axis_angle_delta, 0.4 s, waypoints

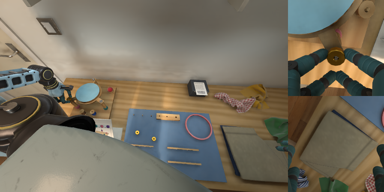R 379 -440 282, 0 0 -100, 50 87 1, 112, tips 19 -66 131, 19 66 131, -19 66 131, -19 -66 131. L 187 621 139, -5 7 -100, -84 -54 0, 20, tips 19 18 130, 19 -18 131, -19 -6 130, -19 6 130. Base. Head 29 57. Camera 114 32 714, 47 26 -84, 48 -88 0

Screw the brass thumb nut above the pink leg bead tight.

right position: -0.1 0.1 0.1; rotation: -0.97 -0.24 0.02 0.1; index: 0.0 0.0 0.0; middle: 0.0 0.0 0.0; ring: 0.0 0.0 0.0
left position: -0.1 0.2 0.0; rotation: -0.05 0.04 -1.00 0.8; gripper: 4.0; thumb: -0.1 1.1 0.0; index: 0.0 -1.0 0.0; middle: 0.0 -1.8 0.0; ring: 0.0 1.7 0.1
base: 0.0 0.0 0.0
head: 0.0 -0.1
